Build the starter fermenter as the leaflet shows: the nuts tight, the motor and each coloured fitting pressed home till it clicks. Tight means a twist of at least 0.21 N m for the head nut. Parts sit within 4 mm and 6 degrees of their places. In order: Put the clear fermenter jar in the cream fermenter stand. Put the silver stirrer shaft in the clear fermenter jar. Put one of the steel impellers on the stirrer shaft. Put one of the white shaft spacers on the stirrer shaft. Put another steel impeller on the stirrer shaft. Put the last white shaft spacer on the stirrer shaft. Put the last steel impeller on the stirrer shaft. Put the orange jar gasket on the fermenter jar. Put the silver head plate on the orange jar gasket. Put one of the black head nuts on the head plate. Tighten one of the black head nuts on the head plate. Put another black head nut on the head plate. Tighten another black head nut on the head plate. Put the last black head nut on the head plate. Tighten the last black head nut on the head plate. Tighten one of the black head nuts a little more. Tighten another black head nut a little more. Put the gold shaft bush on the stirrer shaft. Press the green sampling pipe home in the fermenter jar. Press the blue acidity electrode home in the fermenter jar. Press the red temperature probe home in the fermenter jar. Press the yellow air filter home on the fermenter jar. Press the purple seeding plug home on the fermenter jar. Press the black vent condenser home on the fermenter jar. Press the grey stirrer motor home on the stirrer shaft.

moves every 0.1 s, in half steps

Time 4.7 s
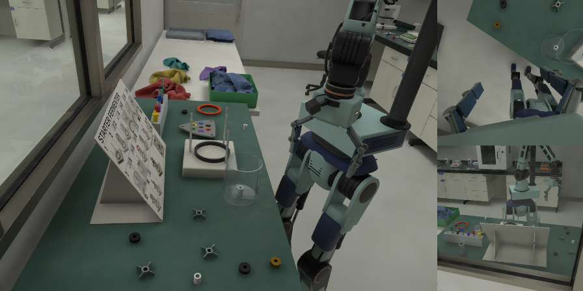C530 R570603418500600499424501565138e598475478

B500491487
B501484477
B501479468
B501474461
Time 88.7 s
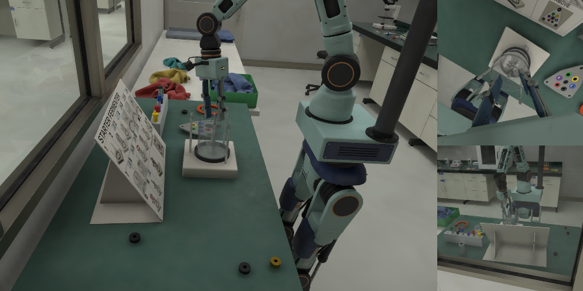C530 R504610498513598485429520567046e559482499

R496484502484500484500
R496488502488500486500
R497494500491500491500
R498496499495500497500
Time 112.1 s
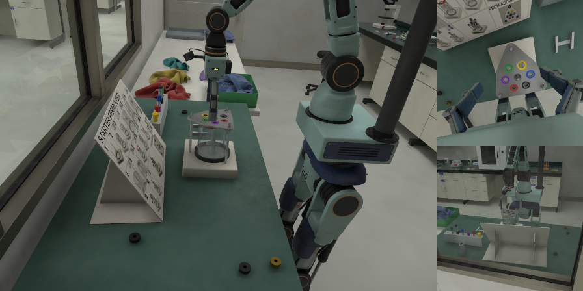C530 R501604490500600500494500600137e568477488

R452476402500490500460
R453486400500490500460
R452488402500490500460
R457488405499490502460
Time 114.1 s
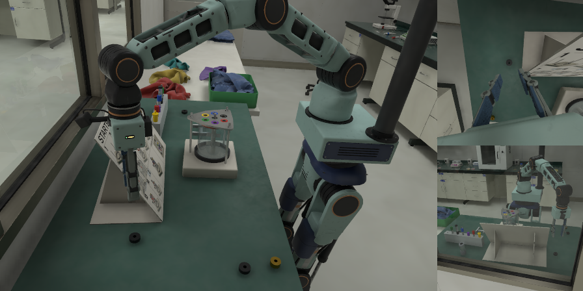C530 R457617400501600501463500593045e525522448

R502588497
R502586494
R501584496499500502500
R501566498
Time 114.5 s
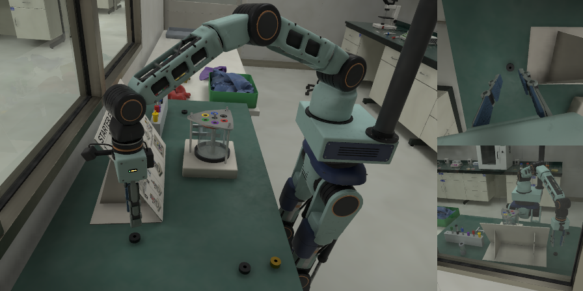C530 R457636399500600500463500593045e522530446

R502544501
R502520501
hold
R499500502
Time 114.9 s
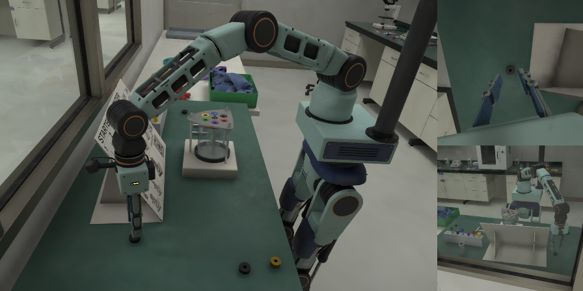C530 R458642400500600500463500593045e522533446

hold
hold
hold
R498520499
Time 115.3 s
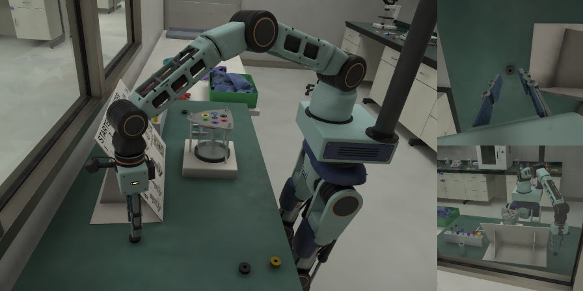C530 R458642400500600500463500593045e521533446

R496538499
R497542500
R499532502
R502524501
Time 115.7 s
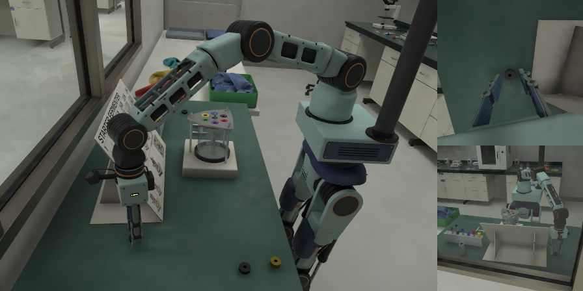C530 R457651400500600500463500593045e520538445

R500516500
R500508500
hold
R500500500500500500460
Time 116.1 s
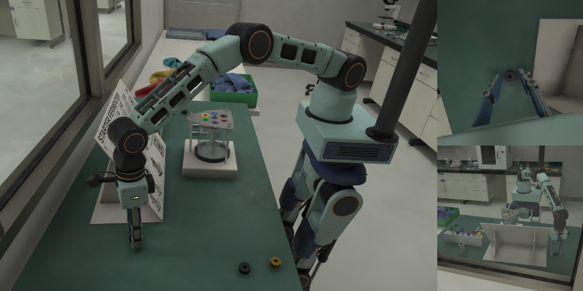C530 R457652400500600500463500593045e520540444

R500500500500500500460
R500500500500500500460
R500500500500500500462
hold
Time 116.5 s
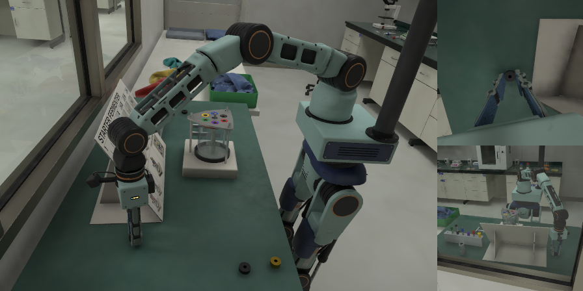C530 R457652400500600500463500593026e520540444

hold
hold
hold
R502476497
R503448495
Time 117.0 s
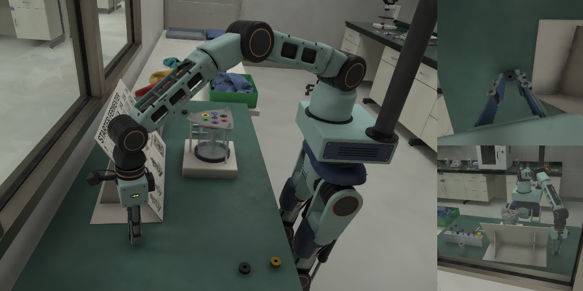C530 R457649399500600500463500593026e520538445

R503424495
R501414498
R498410503
R497412508
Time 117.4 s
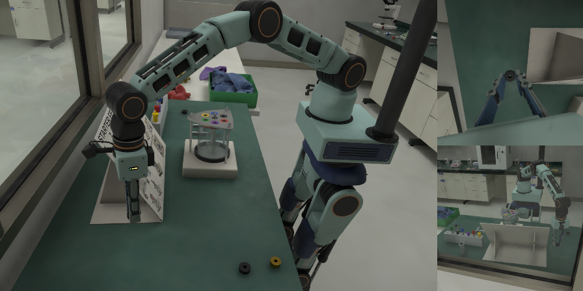C530 R457630400499600500463500593026e523528446

R498412506
R499408502500498500500
R502406504500484500500
R505412511501472498500
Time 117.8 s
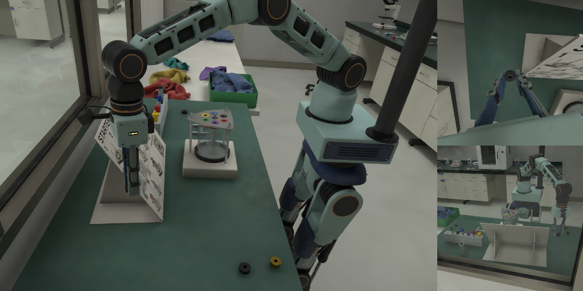C530 R458610401499600500455500589026e527519449

R507416522501464498500
R508422533501462498500
R511426547500462500500
R511438557500464500500
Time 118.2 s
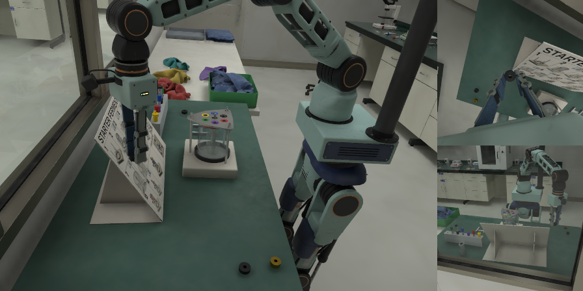C530 R460593409499600500432500573026e531508456

R516450568501462498500
R522464577501462498500
R524476583501462498500
R525486586501462498500
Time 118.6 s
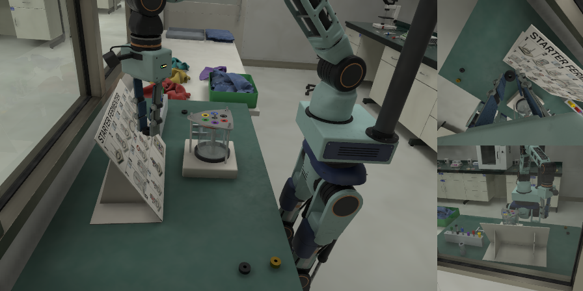C530 R464586426499600500414500551026e537497468

R525494589501462498500
R526498587501464498500
R528502589501462498500
R526504587501462498500
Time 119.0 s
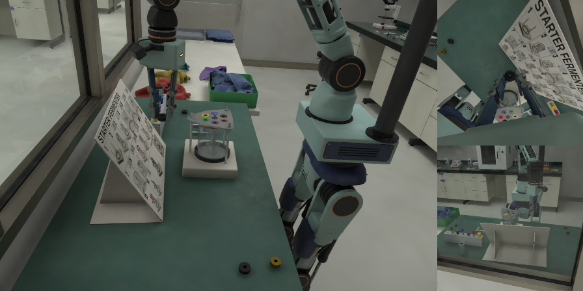C530 R470586445500600500403500524026e545489480

R525510589501462498500
R525514589500462500500
R529514587500462500500
R531510584501462498500
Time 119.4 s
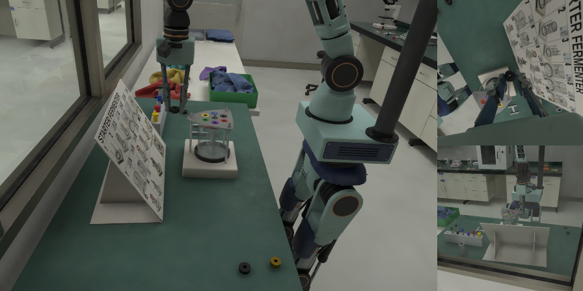C530 R476589464499600499400499495026e552484489

R526512580501462498500
R521516581501462498500
R523518585501462498500
R525520589500462500500
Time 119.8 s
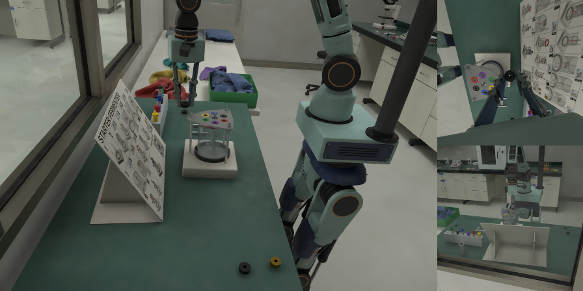C530 R481593483500600499406500467026e557482495

R526522585500464500500
R522526572502466501500
R514532546502476501500
R505534523503488500500
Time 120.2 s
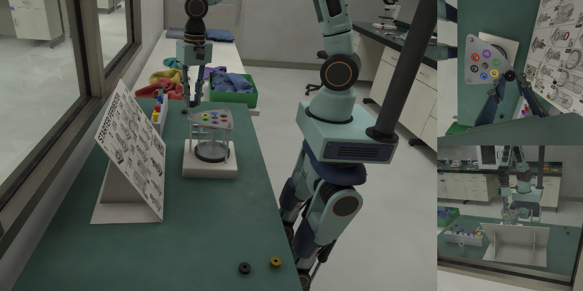C530 R486599496500600499415500448026e560481501

R500524507
hold
R500500500500500500500
hold
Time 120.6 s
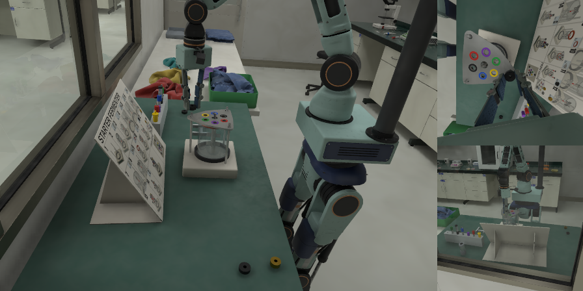C530 R486601496500600500415500447026e558482501

hold
R501506498
R501512498
R500514500
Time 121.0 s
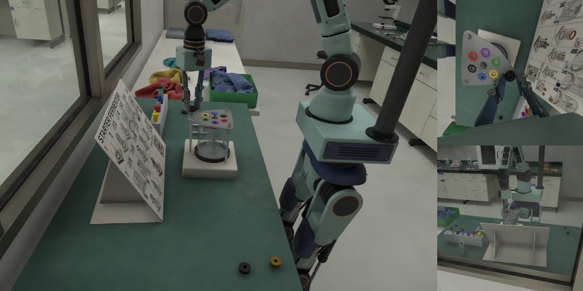C530 R486603496500600500415500447026e558482501

R497512500
R498512499
R500510500
R500506500
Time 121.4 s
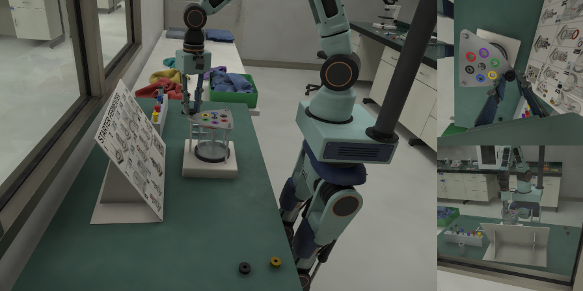C530 R485605496501600500415500447026e556483502

hold
hold
R500502500
R500506500500508500500
R500506500500546500500
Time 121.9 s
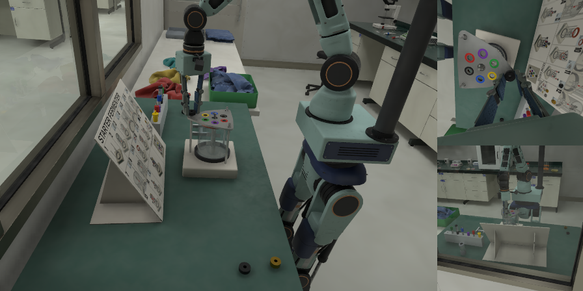C530 R485606496501600500412500453026e556484502

R501502498500586500500
R500500500500604500500
R500500500500608500500
R498500499500608500500
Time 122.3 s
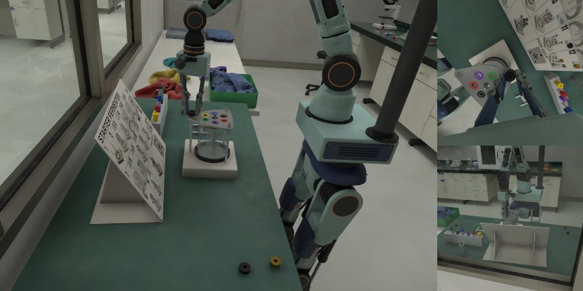C530 R486606496500600500404500529026e555483498

R497500498500610500500
R497500498500610500500
R497500498502608501500
R496500499502608501500
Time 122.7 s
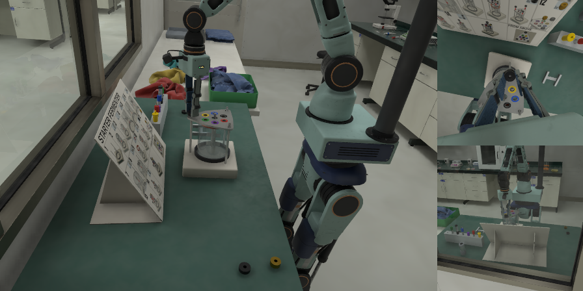C530 R486606496500600500456500590026e555483493

R496500499500606500500
R494500501499610502500
R494500501502610501500
R496500502502608501500
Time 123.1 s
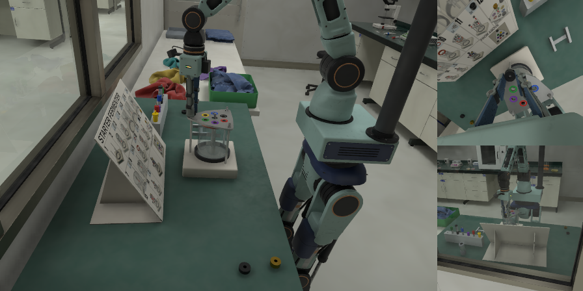C530 R486606496501600500536500593026e555483489

R496500502502610501500
R498500503502610501500
R498500503502610501500
R498500503502610501500
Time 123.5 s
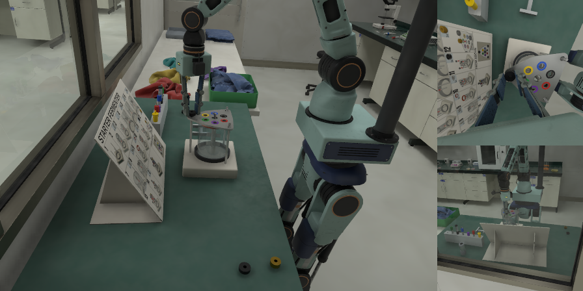C530 R486606495500600500593500536026e554483484

R498500503502608501500
R498500503502610501500
R499500504502610501500
R499500504501610498500
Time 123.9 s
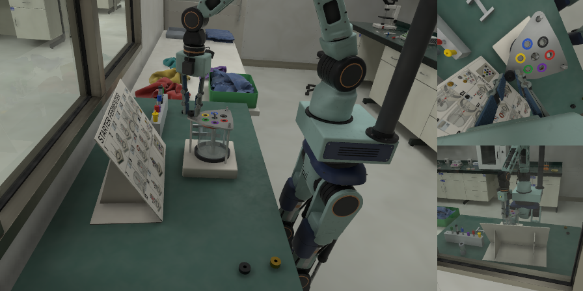C530 R485606495500600500590500457026e554483479

R500500503501610498500e497504483
R502500504501610498500
R502500504500602500500
R502500504501564498500
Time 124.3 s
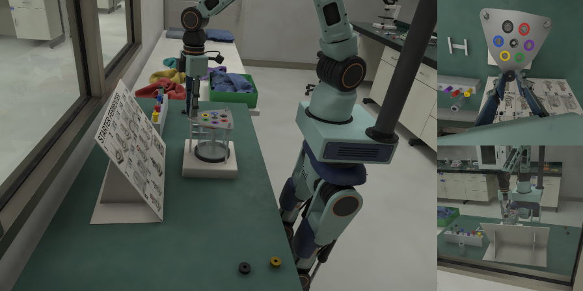C530 R485606496500600500535500406026e553484475

R502500504501522498500
hold
hold
R503500502500500500515
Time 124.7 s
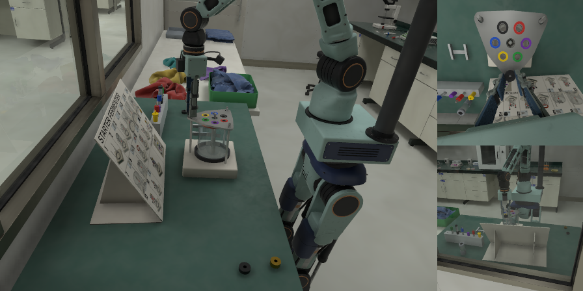C530 R485606496500600500531500405026e553484475

R503500502500490500512
R502500501501452498500
R502500501501412498500
R502500504500392500500
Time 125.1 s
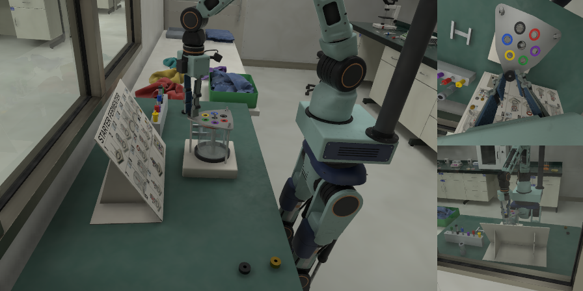C530 R485606495500600500569500428027e553484477

R502500504500390500500
R500500500500390500500
R498500499500390500500
R500500500500390500500
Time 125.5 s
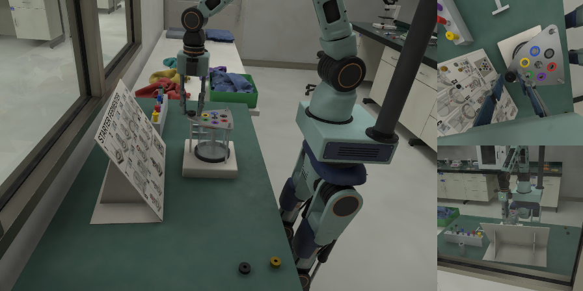C530 R486606496500600501600500503038e554483482

R502500501500392500500
R500500500500390500500
R500498500500392500500
R500498500500390500500
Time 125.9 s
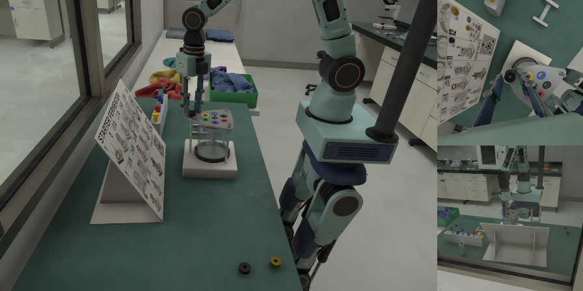C530 R486606496499600500565500576038e555483486

R500498500500388500500
R500500500500390500500
R500500500500392500500
R500500500501392498500
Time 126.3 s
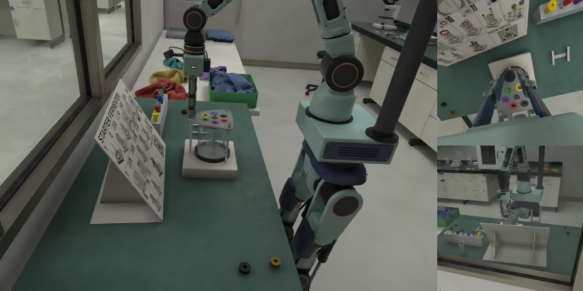C530 R486606496499600500488500599038e555482491

R498500499501392498500
R500500497498390499500
R501500498498390499500
R500500500500390500500
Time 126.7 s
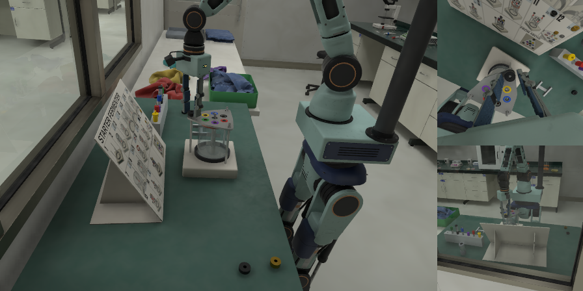C530 R486606496500600500418500558038e555483495

R499500502500390500500
R499500502500390500500
R500500500500390500500
R501500498500392500500
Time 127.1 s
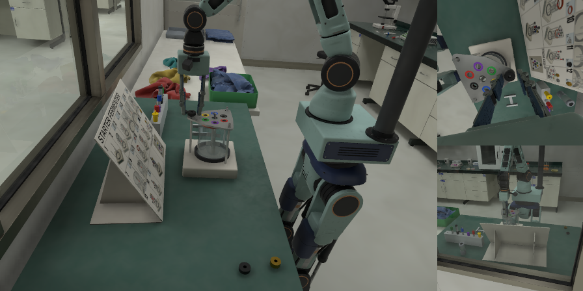C530 R485606496500600500402500479038e556483500

R500500500500390500500
R500500500500390500500
R500500500500398500500
R501500498498430499500
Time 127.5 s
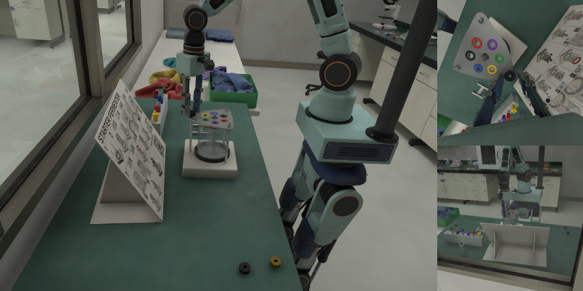C530 R485606496500600500445501417038e556484505

R501500498498464499462
R500500500500490500500
R500500500500512500500
R500500500499548502500
